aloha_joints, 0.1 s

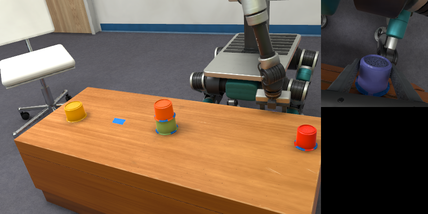R joints -10 98 16 78 -36 25 41, 330 165 303, -28 -3 -96, -8 100 0, 70. Torso joints 55. Camera 1547 406 1118, -72 -48 -50, -48 87 -15
[-0.179, 1.716, 0.273, 1.360, -0.622, 0.429, 0.711, 0.55, 0.055]

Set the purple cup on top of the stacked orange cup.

[-0.179, 1.716, 0.273, 1.360, -0.622, 0.429, 0.711, 0.48, 0.055]
